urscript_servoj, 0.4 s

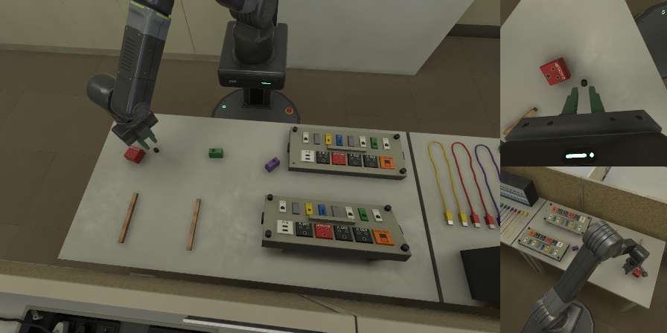R joints 27 48 85 0 47 97, 492 -294 780, 0 0 -100, -83 56 0, 21. Torso joints 380. Base. Camera 843 76 1430, -41 -6 -91, -10 99 -2
servoj([0.4720, 0.8385, 1.4777, 0.0001, 0.8254, 1.6905])
rq_move(207)
set_torso([0.380])
set_base([0.000, 0.000, 0.0000])

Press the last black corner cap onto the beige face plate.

servoj([0.4705, 0.8449, 1.4803, 0.0005, 0.8176, 1.6917])
rq_move(191)
set_base([0.000, 0.000, 0.0001])
